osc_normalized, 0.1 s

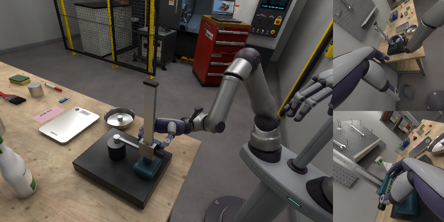R 645 -309 1072, 87 49 0, 49 -87 0, 64, tips 17 10 137, 26 90 138, 5 91 138, -15 91 134. L 318 -43 1257, 0 0 -100, -86 51 0, 106, tips 17 12 136, 28 -115 137, 5 -116 138, -18 -116 134. Camera 870 30 1496, -51 -63 -59, -82 57 9

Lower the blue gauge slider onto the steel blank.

[0.000, 0.000, 0.000, 0.000, 0.000, 0.000, 0.07, -0.003, -0.050, 0.013, 0.003, 0.034, 0.006, 0.000, 0.018, 0.003, 0.000, 0.000, 0.000, 0.000, 0.000, 0.000, 0.000, 0.000, 0.000, -1.00, 0.000, 0.000, 0.000, 0.000, 0.000, 0.000, 0.000, 0.000, 0.000, 0.000, 0.000, 0.000]
